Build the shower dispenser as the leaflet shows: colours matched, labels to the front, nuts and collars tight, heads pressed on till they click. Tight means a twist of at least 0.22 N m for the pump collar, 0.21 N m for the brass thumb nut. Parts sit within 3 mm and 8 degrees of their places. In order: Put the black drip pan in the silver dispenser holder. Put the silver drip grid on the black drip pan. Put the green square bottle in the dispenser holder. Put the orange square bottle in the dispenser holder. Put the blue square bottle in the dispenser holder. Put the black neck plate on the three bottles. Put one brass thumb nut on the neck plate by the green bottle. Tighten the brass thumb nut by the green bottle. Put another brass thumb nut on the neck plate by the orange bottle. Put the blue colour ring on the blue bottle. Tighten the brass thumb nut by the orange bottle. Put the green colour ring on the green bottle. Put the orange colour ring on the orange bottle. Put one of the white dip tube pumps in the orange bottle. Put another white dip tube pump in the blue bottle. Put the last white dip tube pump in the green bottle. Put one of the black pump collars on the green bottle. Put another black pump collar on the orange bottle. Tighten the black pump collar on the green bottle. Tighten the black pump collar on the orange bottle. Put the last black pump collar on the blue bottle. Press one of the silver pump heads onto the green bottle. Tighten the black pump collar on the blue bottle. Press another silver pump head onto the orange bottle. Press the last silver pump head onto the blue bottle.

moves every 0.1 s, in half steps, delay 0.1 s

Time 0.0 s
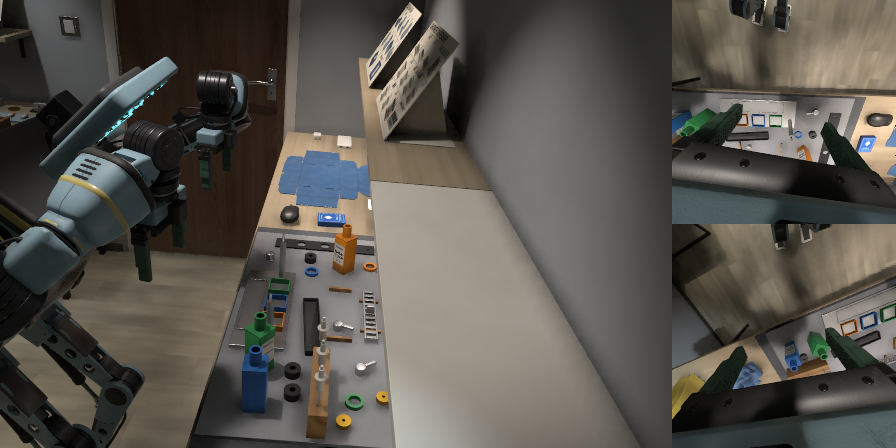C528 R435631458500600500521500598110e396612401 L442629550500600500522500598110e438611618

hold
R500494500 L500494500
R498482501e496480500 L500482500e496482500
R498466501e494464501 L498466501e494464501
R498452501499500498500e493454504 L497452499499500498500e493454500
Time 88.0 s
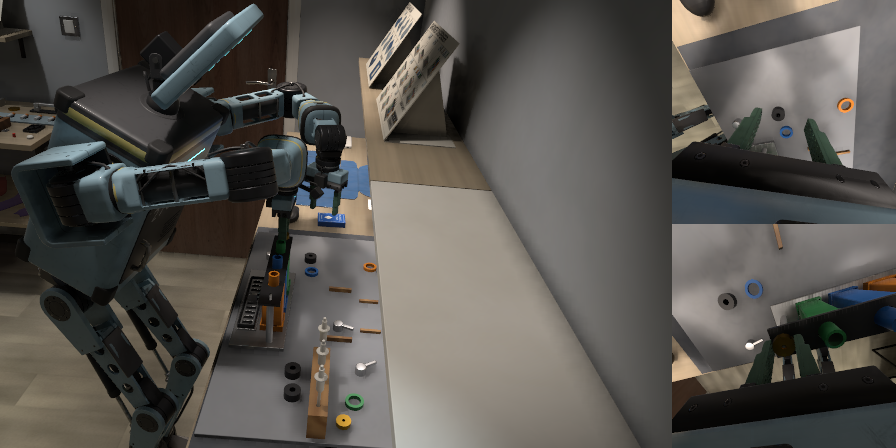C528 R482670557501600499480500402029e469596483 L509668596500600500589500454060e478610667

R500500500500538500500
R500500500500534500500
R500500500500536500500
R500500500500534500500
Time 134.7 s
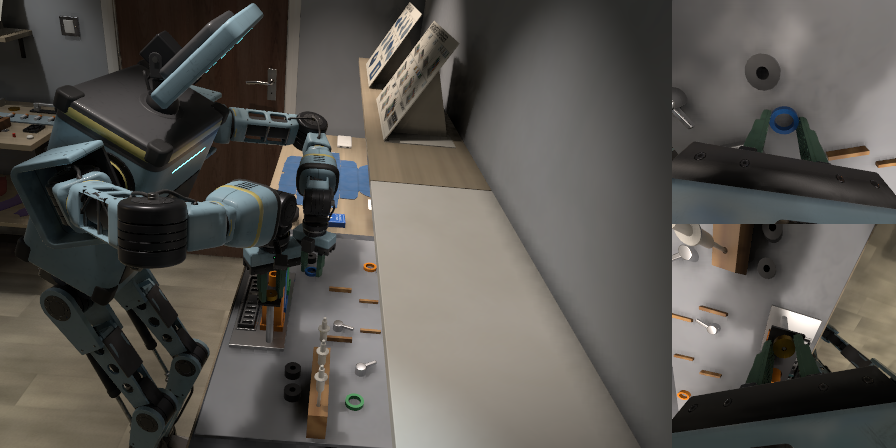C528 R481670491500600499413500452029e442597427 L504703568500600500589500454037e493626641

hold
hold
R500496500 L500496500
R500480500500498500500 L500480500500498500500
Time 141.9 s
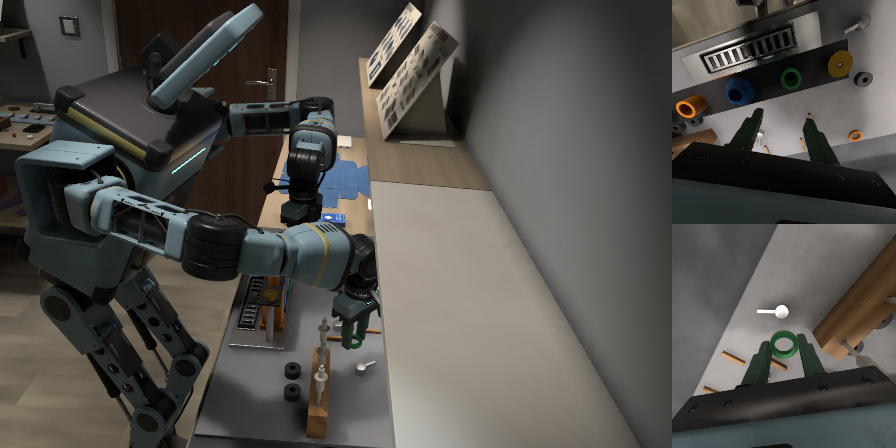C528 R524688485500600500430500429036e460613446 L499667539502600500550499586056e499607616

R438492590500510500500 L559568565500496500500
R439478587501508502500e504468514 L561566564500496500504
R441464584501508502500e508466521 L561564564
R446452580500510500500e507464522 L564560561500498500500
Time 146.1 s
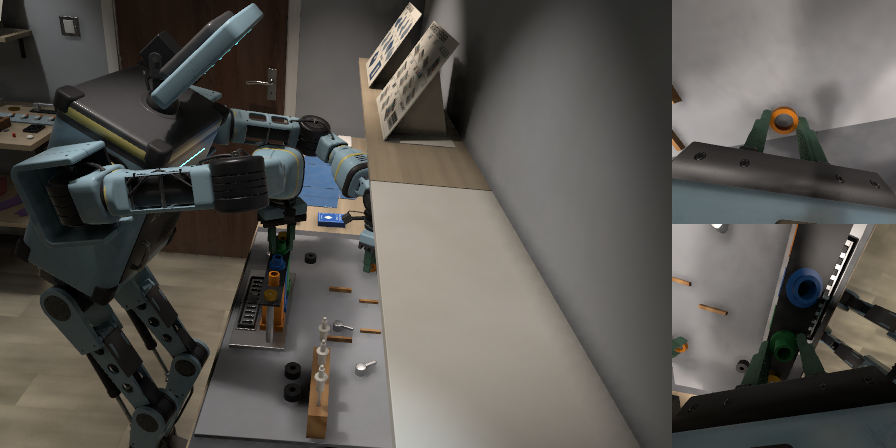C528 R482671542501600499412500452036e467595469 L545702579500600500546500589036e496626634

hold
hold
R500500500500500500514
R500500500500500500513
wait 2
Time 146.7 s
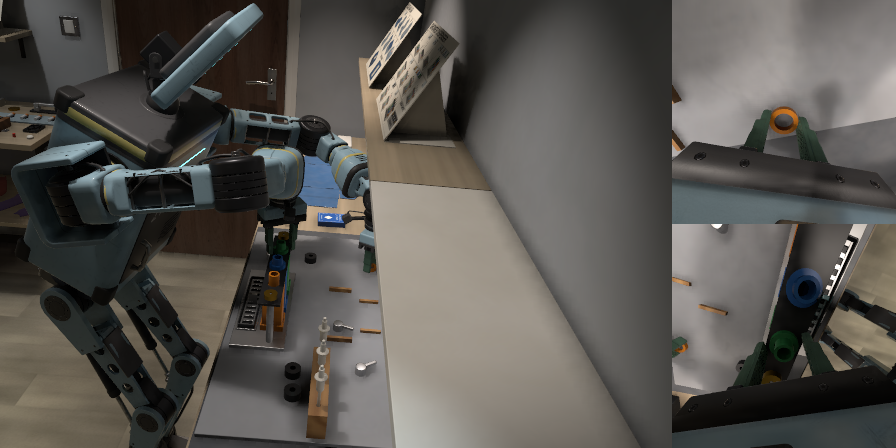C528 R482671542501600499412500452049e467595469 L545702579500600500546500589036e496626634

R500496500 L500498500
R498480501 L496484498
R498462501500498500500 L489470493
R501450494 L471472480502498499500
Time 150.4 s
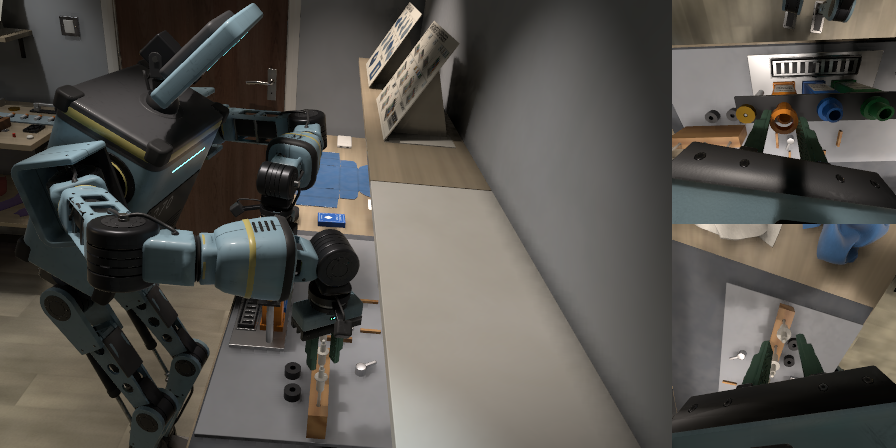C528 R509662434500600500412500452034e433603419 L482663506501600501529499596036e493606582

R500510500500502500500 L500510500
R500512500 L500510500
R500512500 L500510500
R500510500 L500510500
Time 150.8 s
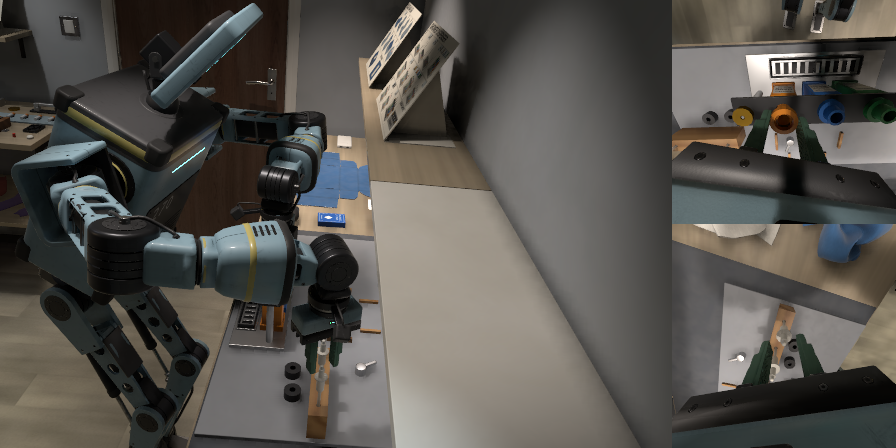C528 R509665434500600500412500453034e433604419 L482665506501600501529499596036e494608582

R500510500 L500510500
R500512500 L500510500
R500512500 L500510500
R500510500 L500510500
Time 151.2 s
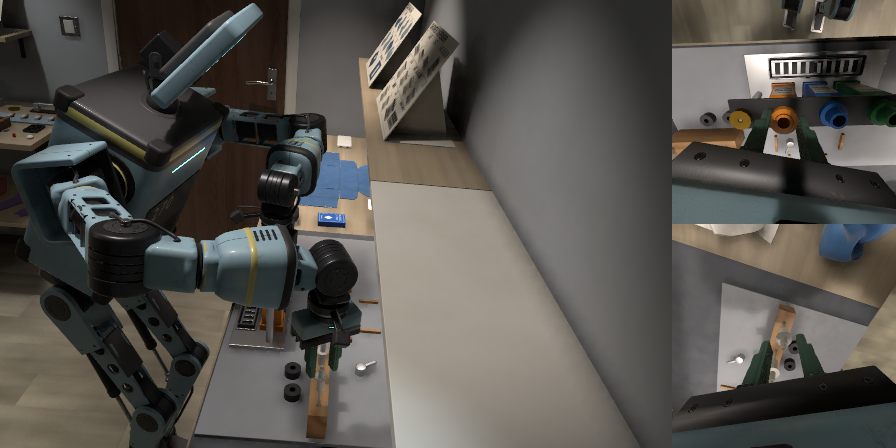C528 R509667434500600500412500453034e433605419 L482667506501600501529499596036e494609582

R500510500500500500466 L500510500
L500510500
L500510500
L500508500
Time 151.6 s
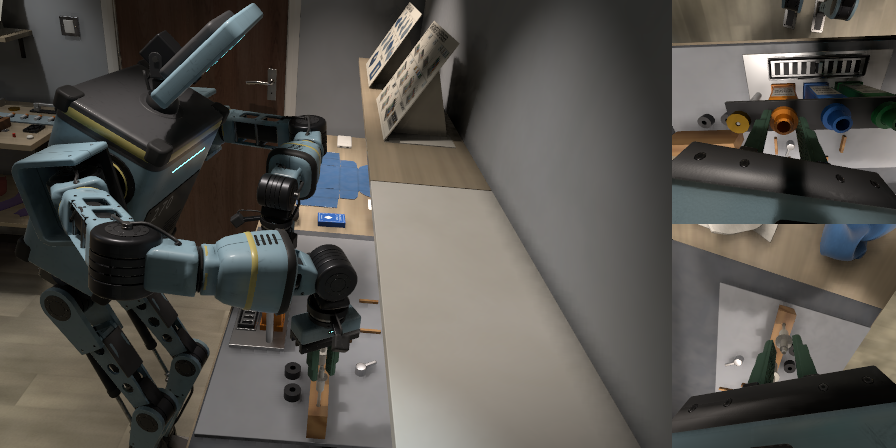C528 R509669434500600500412500453011e434605419 L482670506501600501529499596036e494610582

L500508500
hold
L500504500
hold
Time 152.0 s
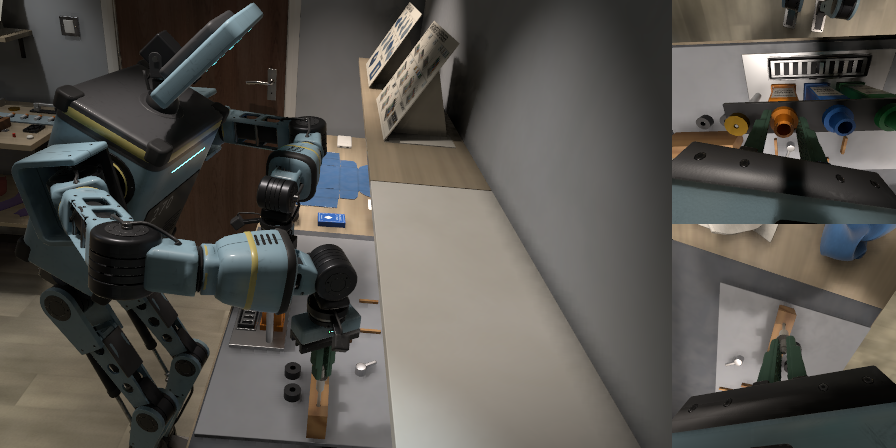C528 R509669434500600500412500453009e434605419 L482671506501600501529499596036e494611582

hold
L500500500
hold
R500500500
hold
L500500500500500500514
L500500500500500500513
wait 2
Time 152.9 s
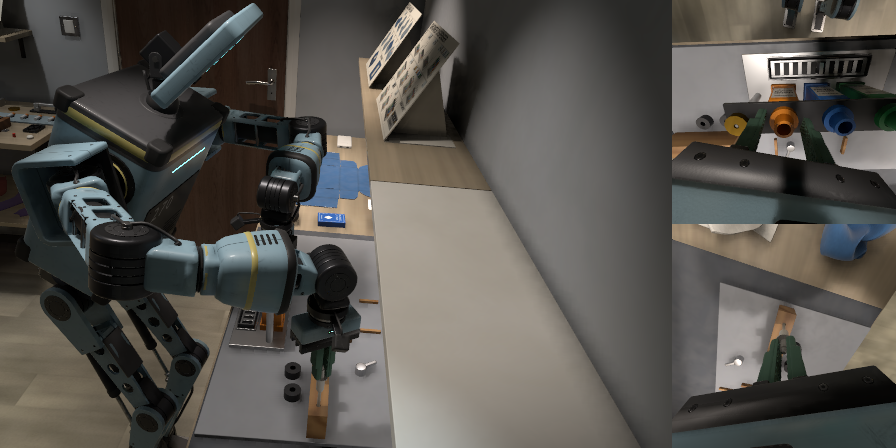C528 R509669434500600500412500453009e434605419 L482671506501600501529499596049e494611582

R501492502 L500494500
R504474502 L500476500
R504454502500498500500 L503458501
R503438501 L504452507500498500500
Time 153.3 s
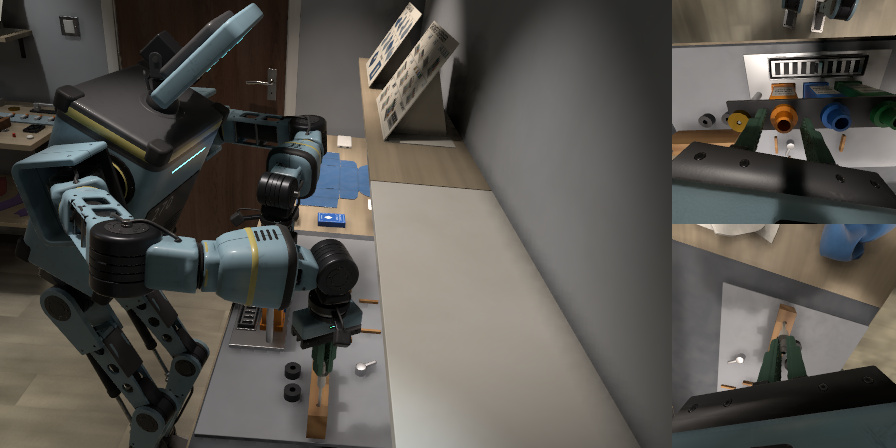C528 R510664435500600500412500453009e434603419 L482666506501600501529499596049e494608582

R499432503 L507458519500496500500
R495434508 L517472534500492500500
R487440517 L523490552500490500503
R476446536 L530508571500486500500e517498572
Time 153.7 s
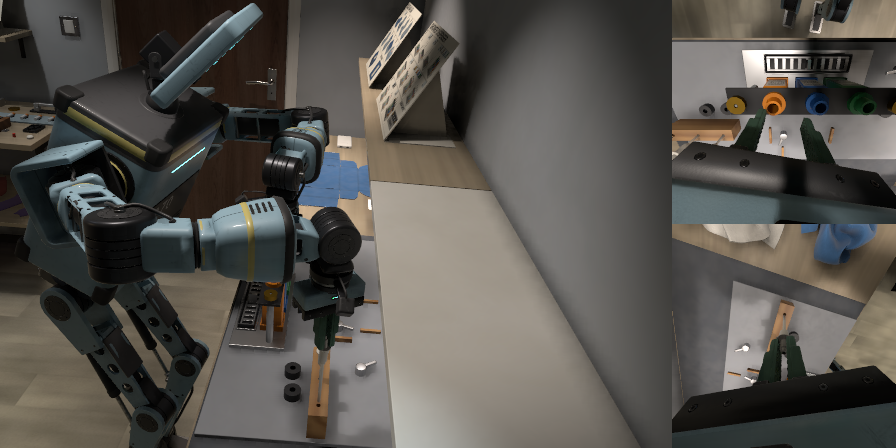C528 R508649437500600500412500452009e432598420 L486659513501600501523499597052e496605589

R467450556 L532522586500482500500e516502587
R461454574 L532530593500480500500
R460460586e494472506 L528538594500480500504
R461464593e500468512 L525542593500480500500
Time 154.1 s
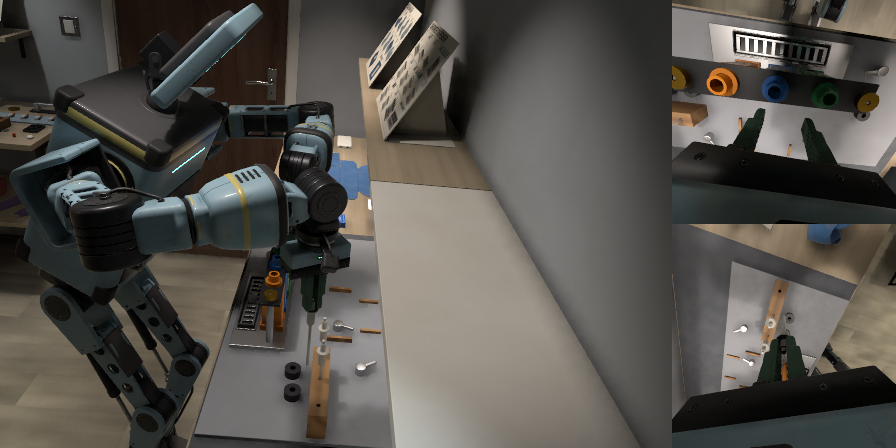C528 R500639452501600499412500452009e430592420 L493666533501600500509500600056e499608610

R462468594500498500500 L520544593501478502500
R463470596 L518546593501478502500
R463470596 L515550589500478500500e484520588
R463472596 L513554589500476500500
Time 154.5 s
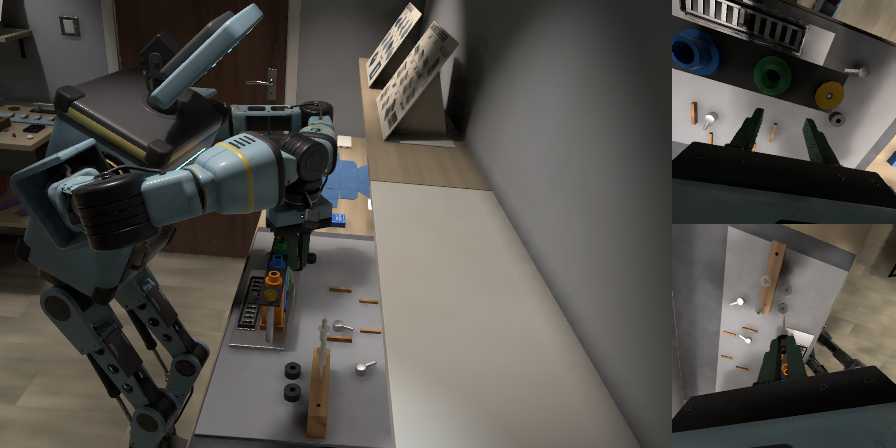C528 R492632473501600499413500452009e433586424 L497676553500600500492500600056e497613630

R466474597 L512554587502476499504
R466478597 L510556588502476499500
R467482594e525468541 L510554584500476500497
R470488585e525470544 L509546575500476500500
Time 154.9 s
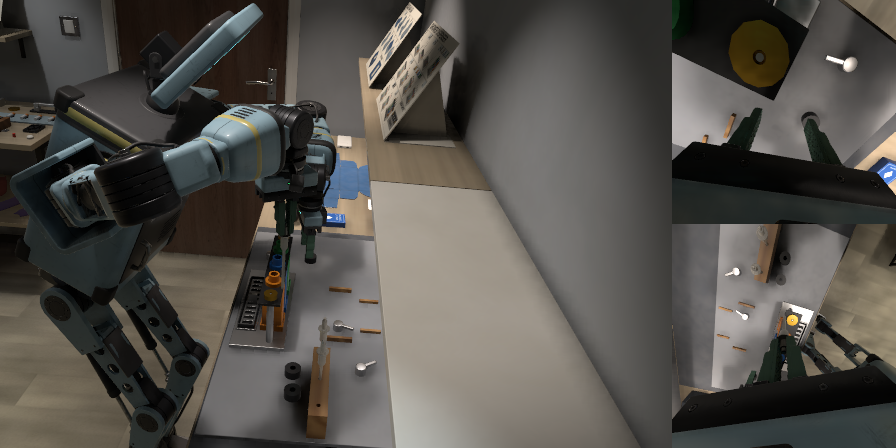C528 R485628494501600499412500452009e439579432 L500688573501600500474500596057e491619648

R475494570e523480537 L505538561500480500500
R483502548e517488527 L503530543501484502500
R490506530 L504518526500490500500
R494506513 L501508513
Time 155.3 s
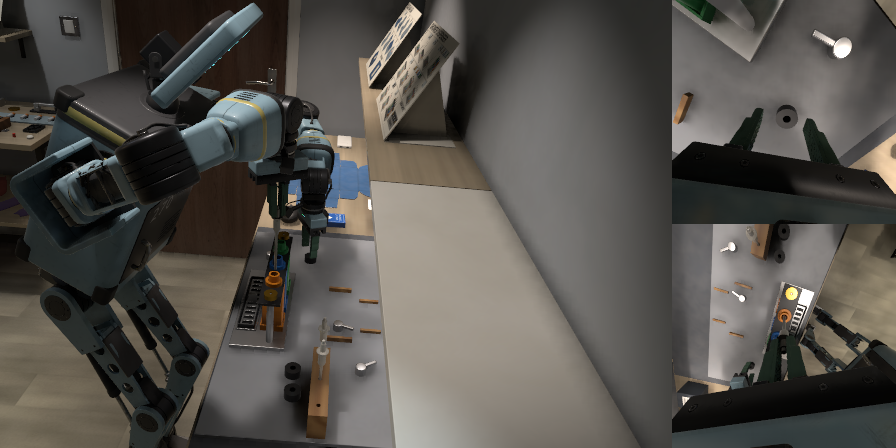C528 R481627506501600499413500452009e443576439 L501695583500600500462500593057e486622656

R498500504500498500500
hold
R502500499
R501508497
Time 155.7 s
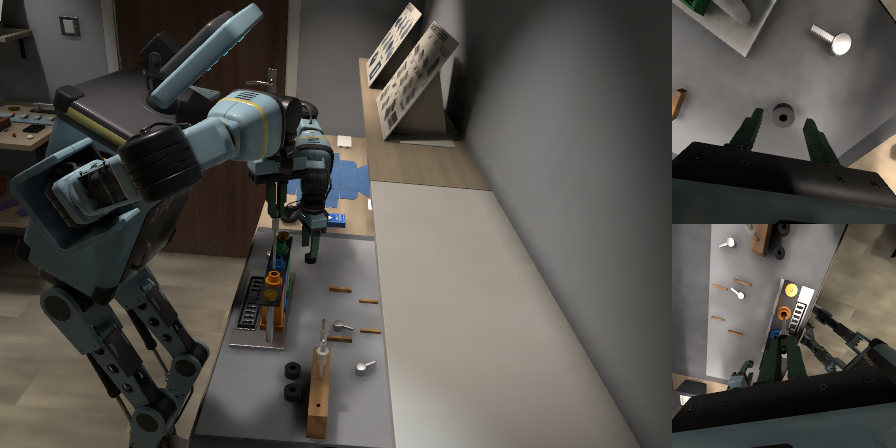C528 R481628507501600499413500451009e443576439 L501695583500600500462500592057e486622657

R501528497502502499500
R501544497
R501550497
R501548497
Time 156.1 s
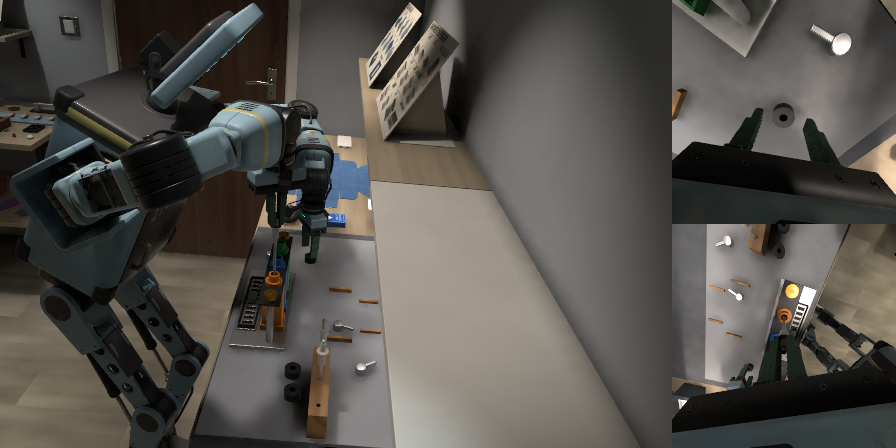C528 R481636506501600500412501452009e444580437 L501695583500600500462500592057e486622657

R499548498
R500548500
R500550500
R500550500
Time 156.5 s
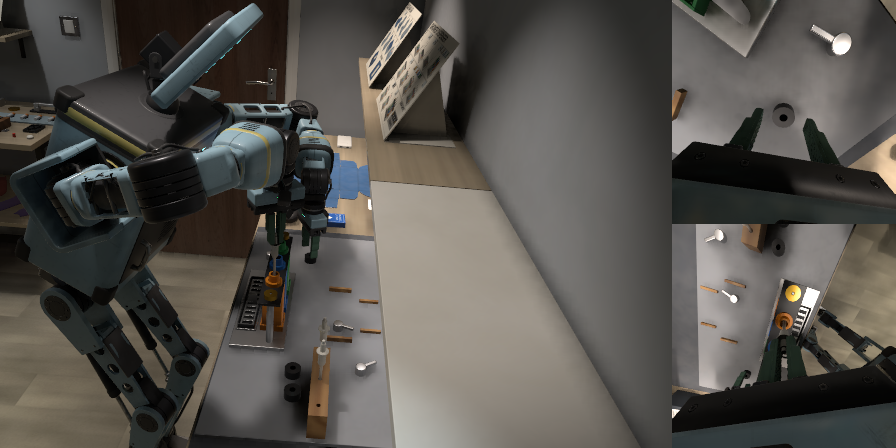C528 R481647506501600500412501452009e446585436 L501695583500600500462500592057e486622657

R500550500e509518499
R500540500e507514500
R500520500e502504499
hold
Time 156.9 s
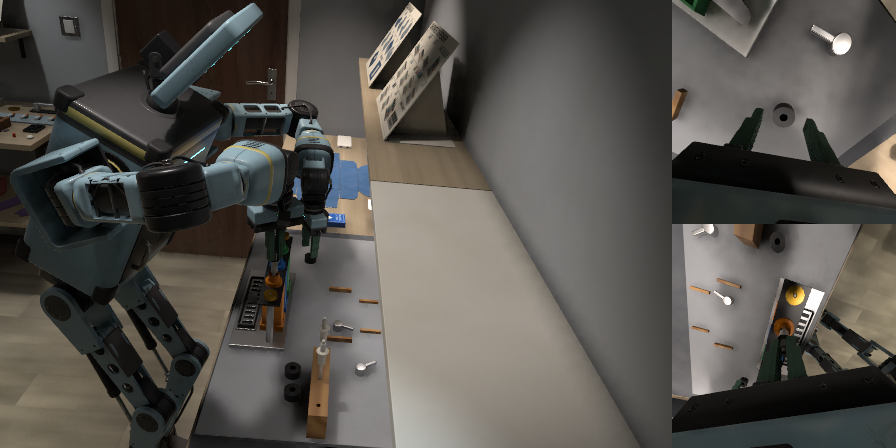C528 R481655506501600500412501452009e448588436 L501695583500600500462500592057e486622657

hold
hold
R498502501
R499506503503500501500
R499510503
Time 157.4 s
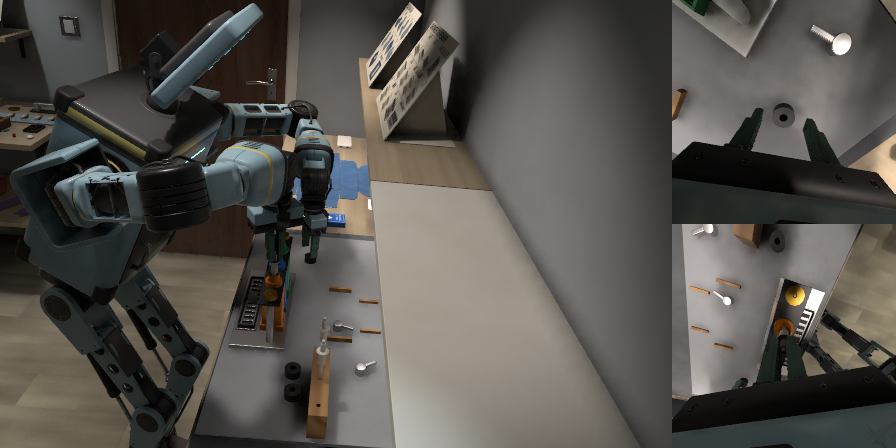C528 R481655506501600500413501452009e448588436 L501695583500600500462500592057e486622657

R498510501
R498510501
R500510500
R500510500
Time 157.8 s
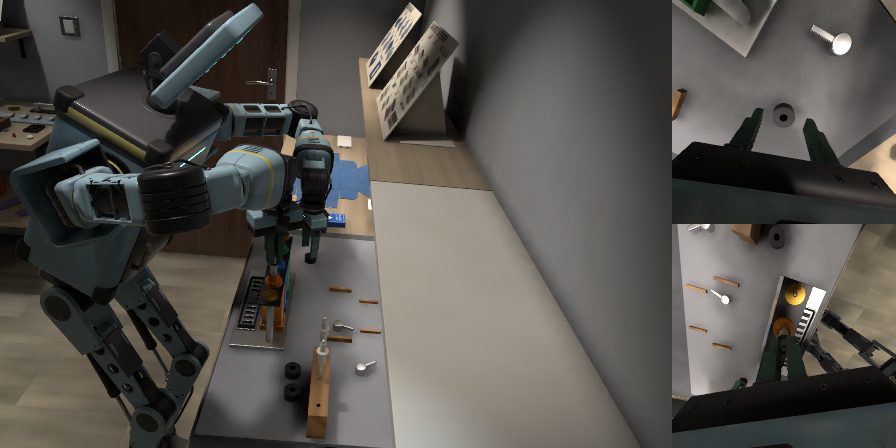C528 R481657506501600501413501452009e448589436 L501695583500600500462500592057e486622657

R500510500
R500512500
R500512500
R500510500
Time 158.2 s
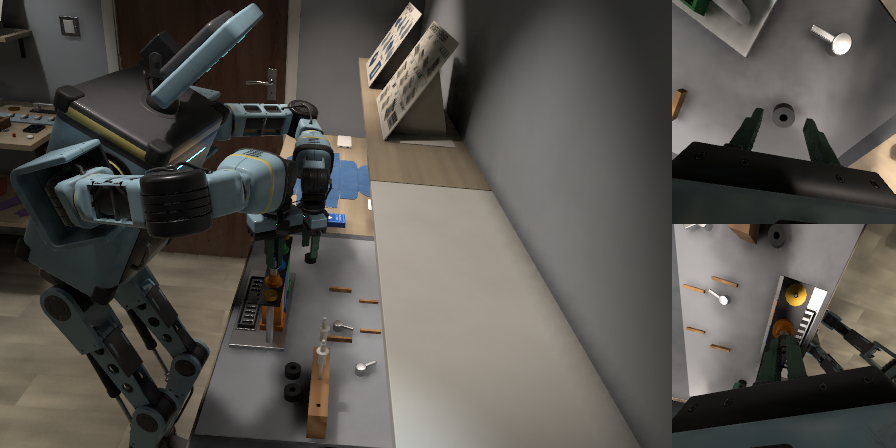C528 R481660506501600501413501452009e449590436 L501695583500600500462500592057e486622657

R500510500
R500510500
R500510500
R500510500
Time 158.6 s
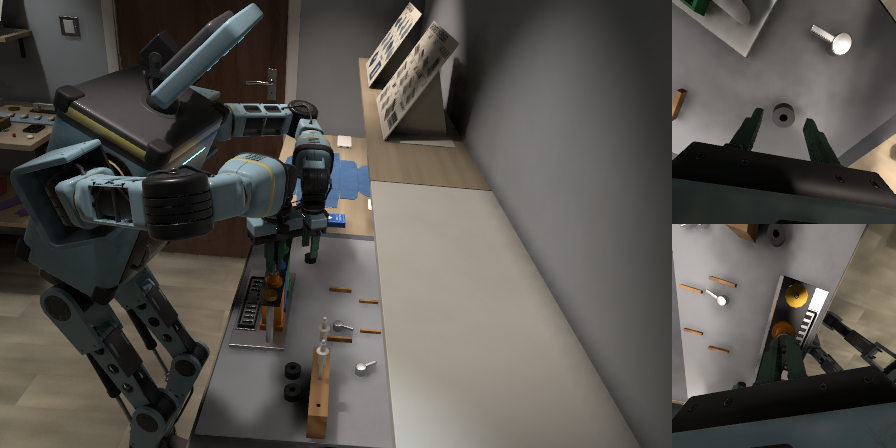C528 R481662506501600501413501452009e449591436 L501695583500600500462500592057e486622657

R500510500
R500508500
hold
hold
R500500500
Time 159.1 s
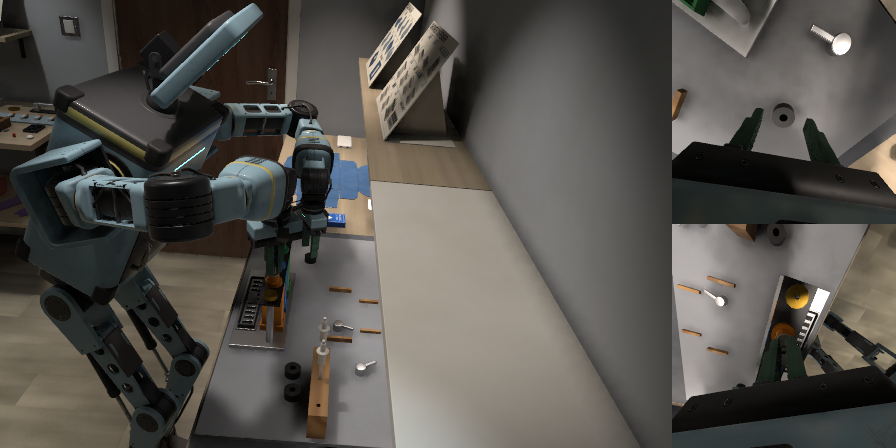C528 R481663506501600501413501452009e449592436 L501695583500600500462500592057e486622657

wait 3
R500500500500500500514
R500500500500500500513
hold
hold
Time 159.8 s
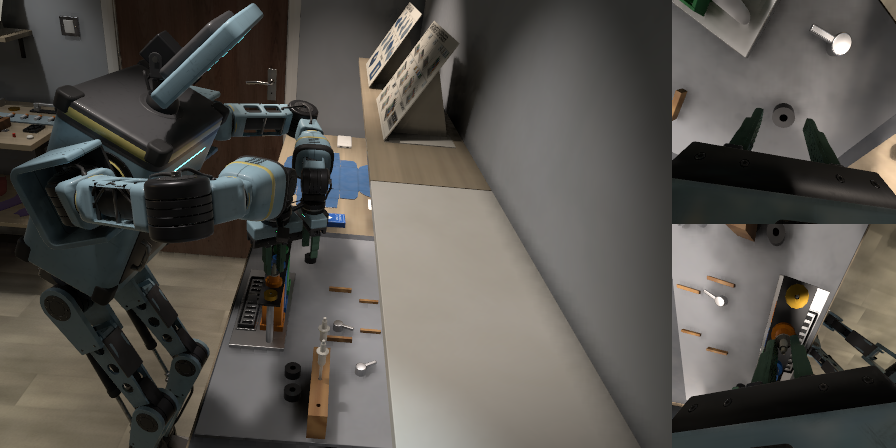C528 R481663506501600501413501452022e449592436 L501695583500600500462500592057e486622657

R500496500
R500478500
R502460499500498500500
R502452496
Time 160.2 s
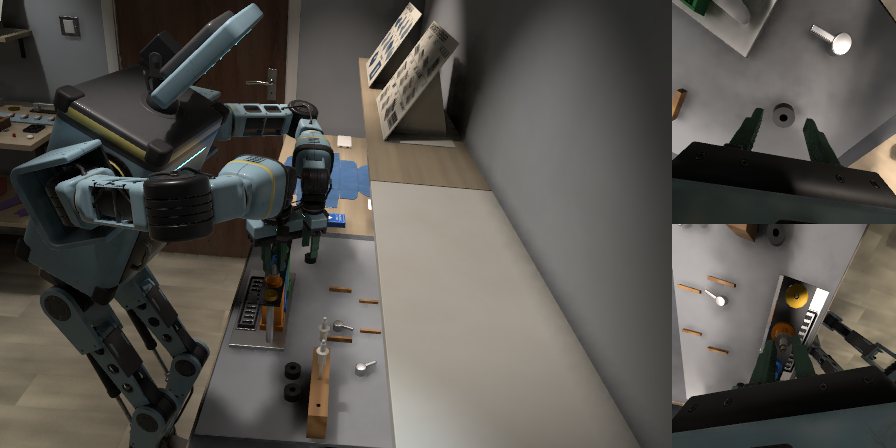C528 R481660506501600501413501451022e448590436 L501695583500600500462500592057e486622657

R505452490500500500505
R515464474
R523478457500500500506
R533492439
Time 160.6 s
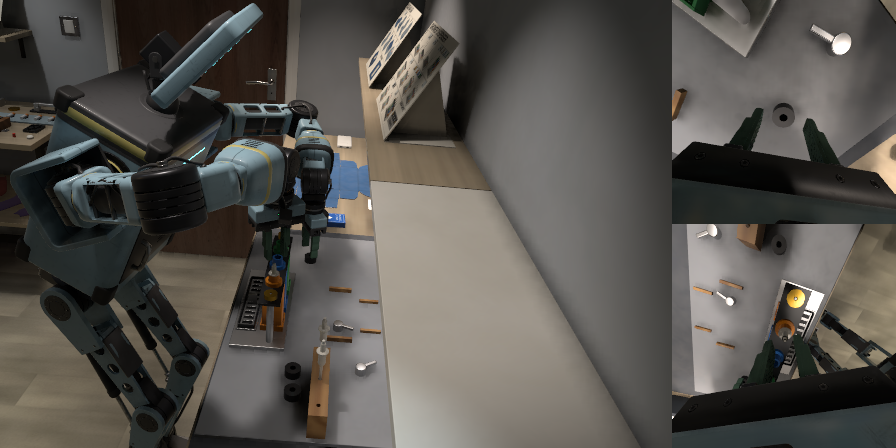C528 R483651502501600501413502451028e444588433 L501695583500600500462500592057e486622657

R541502425498500501505
R546512415
R548518411e478520472
R548522411e481518477
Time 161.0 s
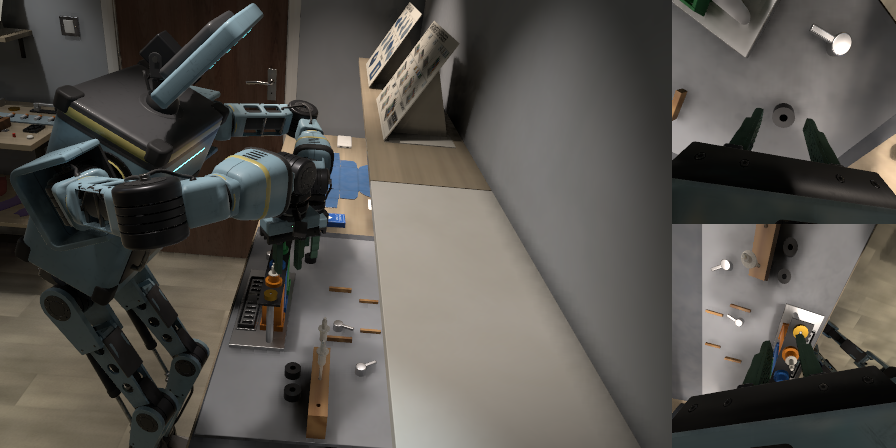C528 R492652485501600501413501451033e439592426 L501695583500600500462500592057e486622657

R548522411e487518482
R548524411498502501500
R546522415498502501504
R541522423
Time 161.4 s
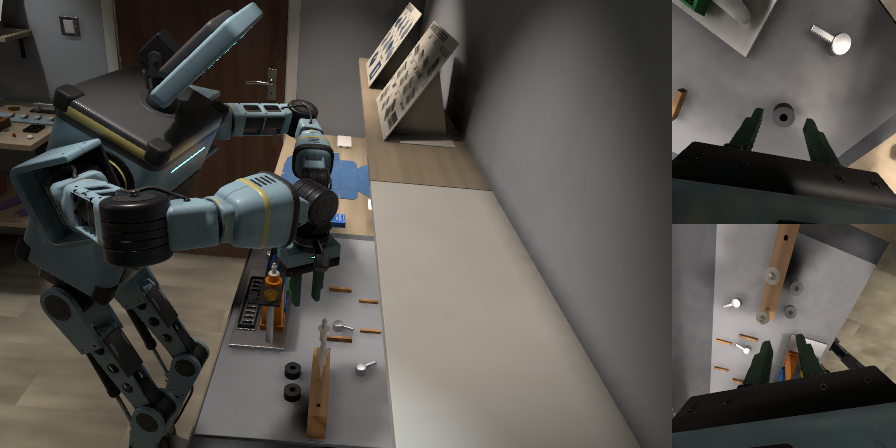C528 R502657465500600501412500452033e437597423 L501695583500600500462500592057e486621657

R534516434499500498497
R524512452
R518508468
R509504485
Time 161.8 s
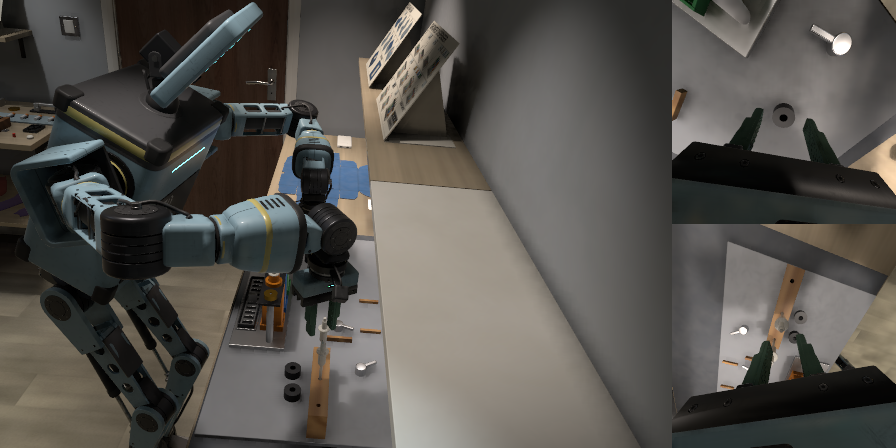C528 R509660452500600501412500452034e437600422 L501695583500600500462500592057e486621657

hold
hold
hold
hold
R502512503
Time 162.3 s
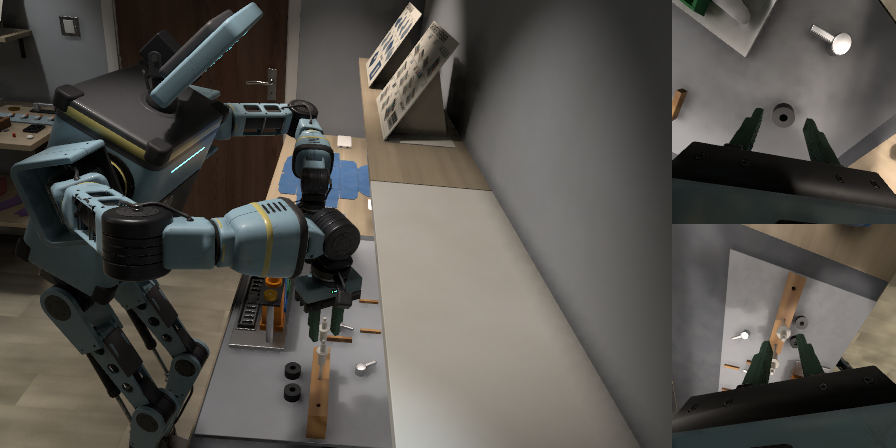C528 R509661451500600500412500452034e437600422 L501695583500600500462500592057e486621657

R503526505
R502534503
R500532500
R500526500
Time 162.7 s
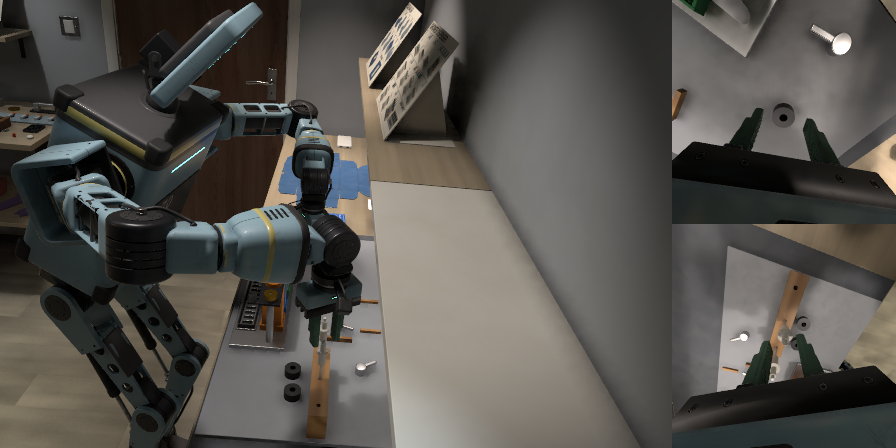C528 R510666452500600500412500452034e438603423 L501695583500600500462500592057e486621657

R500518500
R500508500
hold
R500500500
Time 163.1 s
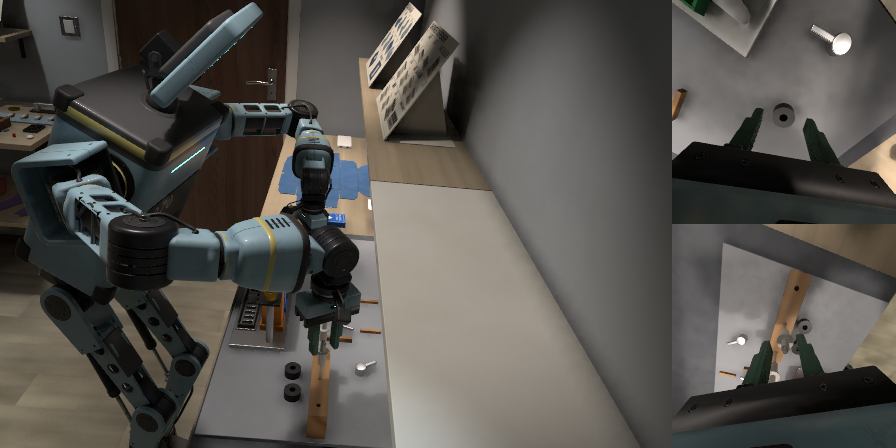C528 R510669452500600500412500452034e439604423 L501695583500600500462500592057e486621657

R500500500500500500466
hold
hold
hold
hold
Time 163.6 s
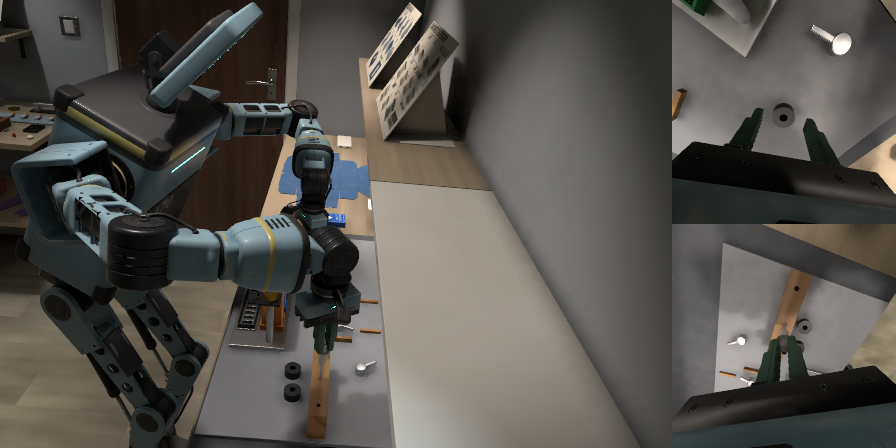C528 R510669452500600500412500452009e439604423 L501695583500600500462500592057e486621657

hold
hold
hold
R501480502
R504458502500498500500
